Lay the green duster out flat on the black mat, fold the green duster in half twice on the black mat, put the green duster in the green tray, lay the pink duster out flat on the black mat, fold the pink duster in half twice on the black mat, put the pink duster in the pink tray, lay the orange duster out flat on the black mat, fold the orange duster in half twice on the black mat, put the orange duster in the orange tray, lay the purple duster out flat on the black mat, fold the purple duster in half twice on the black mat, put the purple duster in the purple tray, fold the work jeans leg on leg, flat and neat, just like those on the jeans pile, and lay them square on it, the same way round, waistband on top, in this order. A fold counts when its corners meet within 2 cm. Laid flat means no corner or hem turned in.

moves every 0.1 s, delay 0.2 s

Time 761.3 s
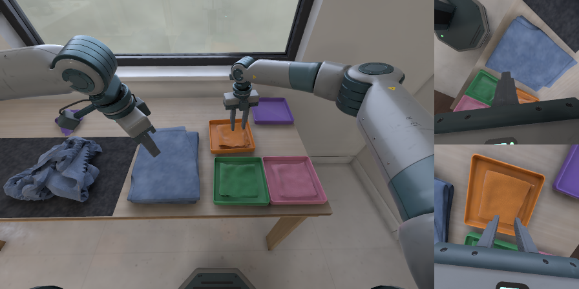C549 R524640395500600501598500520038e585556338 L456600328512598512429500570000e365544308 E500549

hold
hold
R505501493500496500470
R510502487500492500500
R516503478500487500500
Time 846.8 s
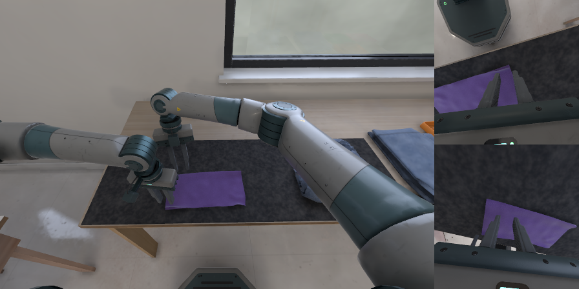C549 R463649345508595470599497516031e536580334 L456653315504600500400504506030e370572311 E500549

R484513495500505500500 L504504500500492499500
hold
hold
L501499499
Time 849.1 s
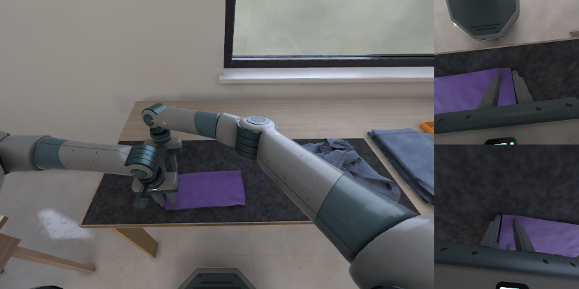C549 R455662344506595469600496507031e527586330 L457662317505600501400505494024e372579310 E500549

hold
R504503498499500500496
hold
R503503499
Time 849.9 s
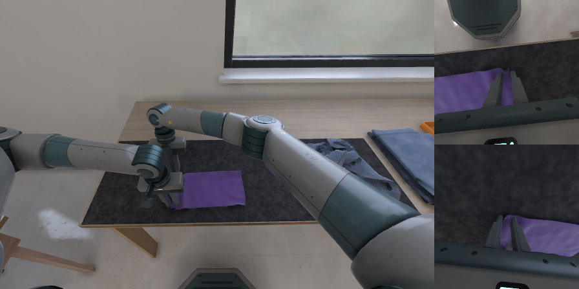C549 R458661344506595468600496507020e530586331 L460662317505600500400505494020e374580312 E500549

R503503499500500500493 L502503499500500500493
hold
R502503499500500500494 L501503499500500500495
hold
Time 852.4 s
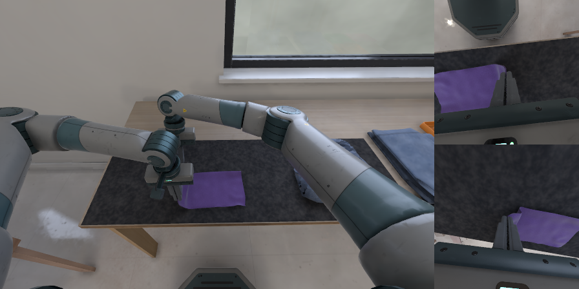C549 R467648344499595468600504507002e546582336 L467648317497600501400498494002e386572322 E500549

R523480502500500504500 L523480499499500505500e534485520
R521484502 L521484499
R517487501500500502500 L516488500500500503500
L510493499
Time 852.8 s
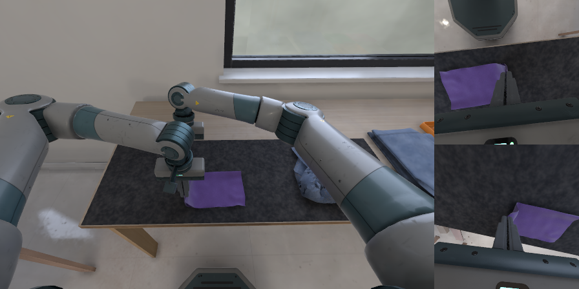C549 R473642345495595468599508507002e555580337 L474642317493600500400493494002e396568328 E500549

hold
R502498499
hold
hold
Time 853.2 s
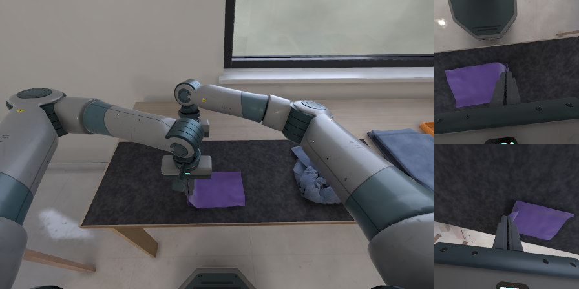C549 R476640345494594468599509507002e558580337 L476640317491600500401491494002e399567330 E500549

hold
R506497500500500501500 L506497500
R512494500500500502500 L512494501500500502500
R521492500500500504500 L520491501500500503500
R528490500500500505500 L527490501500500504500
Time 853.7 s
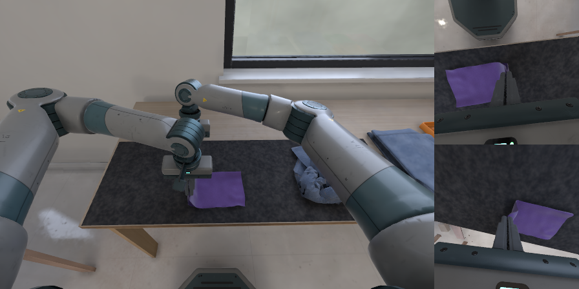C549 R477640345493594468599509507002e560580337 L478640318491600500401491494002e401567331 E500549

R532491499500500505500 L532491501500500505500
R532492499500500505500 L534493501500500505500
R532495499500500505500 L534495501500500505500
R532498500500500505500 L533498501500500505500
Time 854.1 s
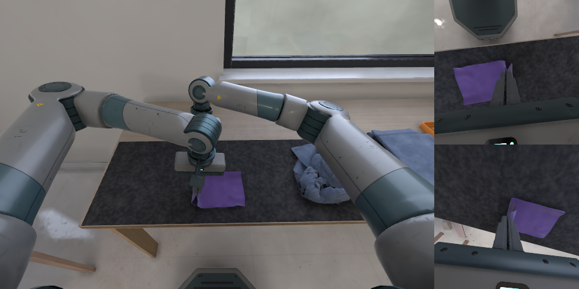C549 R485637345488594468599515507002e571580337 L486637318486599500401486494002e413565335 E500549

R532502500499500505500 L531501501500500505500
R531505501499500505500 L530505500500501505500
R530508501499501505500 L530508500500501505500
R529510501500500505500e531514488 L530511499500500505500
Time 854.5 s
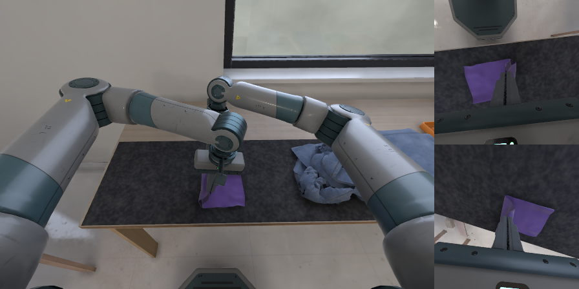C549 R495638346483593467598520507002e583582334 L496637319480598499402480494002e427565338 E500549

R528514500500500504500 L528514500500500505500e540506501
R527516500500500504500 L526517500501500504500
R525519500500500504500 L524519500501500504500
R523521500500500505500 L522521500501500504500
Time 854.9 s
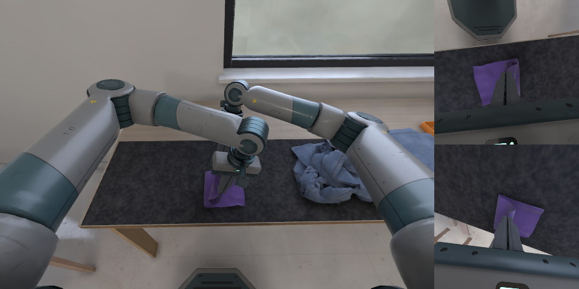C549 R504641346478592467597525506002e593585330 L505641319475597499403475494002e440567339 E500549

R521523500500500505500 L519523500500500504500
R521525500500501505500 L517525500500500504500
R518526500500501504500 L516528499500500504500
R515527500500501504500 L514529499500500504500
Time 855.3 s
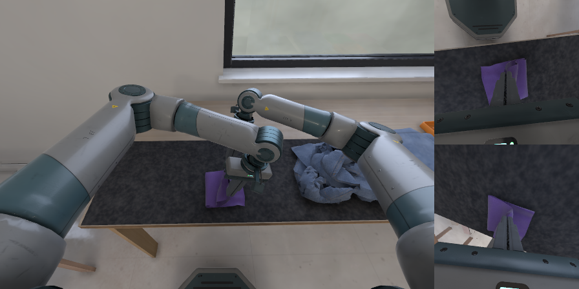C549 R511648347473591467595530506002e601590325 L512648320470595499405470494002e450571338 E500549

R511523500500500503500 L511525499
R508518500 L508518500501500502500
R504510500501500501500 L504510500
hold
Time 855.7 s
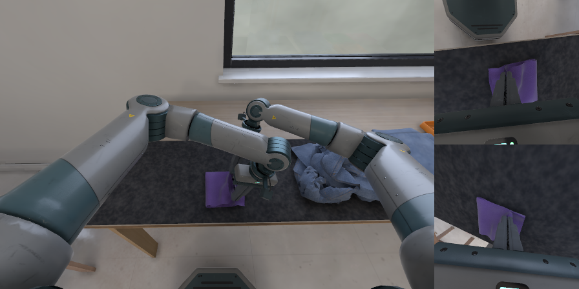C549 R515656347470589466594534506002e605594322 L516657320466594499406466494002e457576336 E500549

L500501499
hold
hold
hold
hold
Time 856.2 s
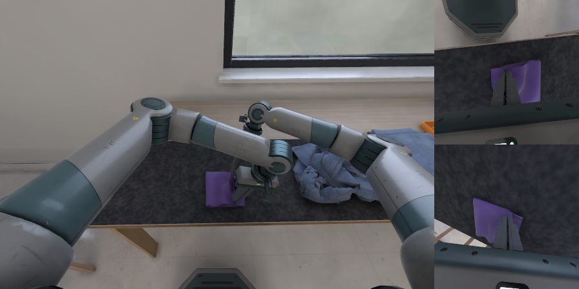C549 R516658347469589467594534506002e605595321 L517658320466594500406466494002e458577335 E500549

R498499500 L498500499
hold
hold
L498499499
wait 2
R503499499 L503499499
R506499499 L506499498
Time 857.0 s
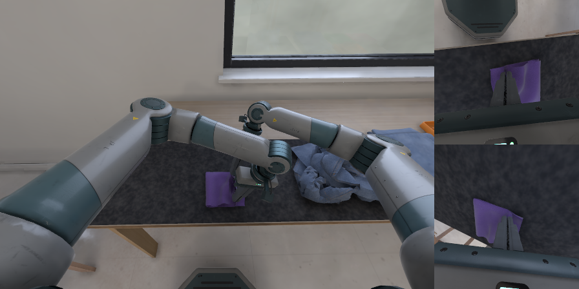C549 R516658347469589467594534506002e605595321 L516658320466594500406466494002e458577335 E500549

hold
hold
L501499498499500500500
R499499499
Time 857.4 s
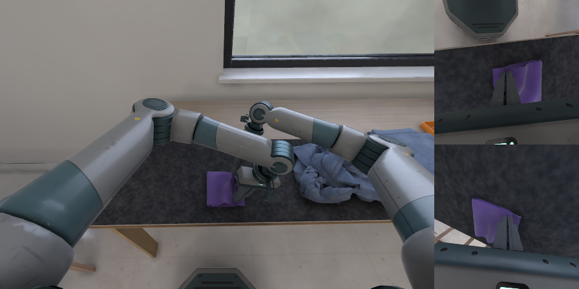C549 R518658347469589467594534506002e606594320 L518658320466594500406466494002e459577335 E500549

L499499499
hold
R500499499500500500526 L499499499500500500526
R500500500500500497500 L500500499501500496500
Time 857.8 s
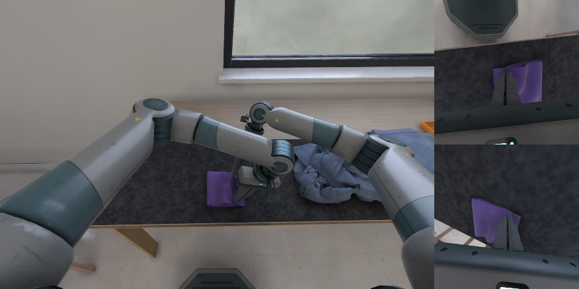C549 R518658347470589467594534506002e607594320 L518658320466594499406466494002e459577335 E500549

R501501500500500492500 L500501499501500492500
R503503500501500487500 L502502499501500487500
R506504500501500483500 L505502499500500483500
R510505500501500481500 L509503499500500481500
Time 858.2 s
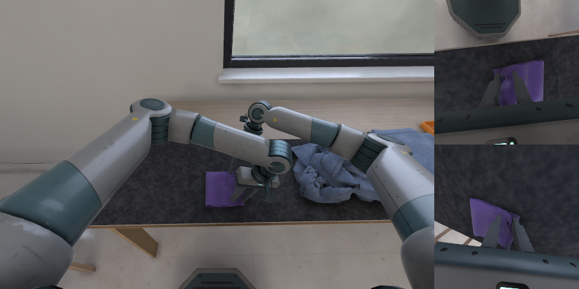C549 R518658347475591467596528506028e604593322 L518659320472596500404472494028e455578336 E500549

R514504499500500480500 L514504499500500480500
R518503499500500482500 L518503499500500482500
R520501499500500484500 L520502499500500485500e482509499
R521500500501500487500 L521501500501500488500
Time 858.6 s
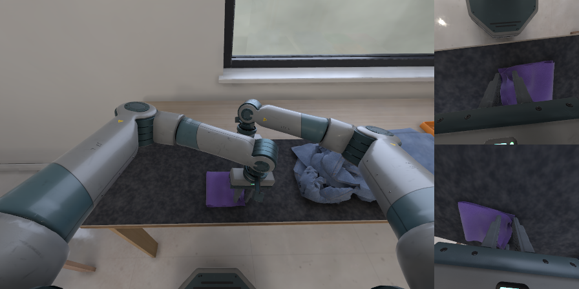C549 R522660347494594468599508506028e598590326 L522660320492600500400492494028e445581335 E500549

R521499501501500490500 L521501499501500490500
R517498501500500493500 L517500499500500492500
R513498500500500495500 L513499499500500494500
R508499500
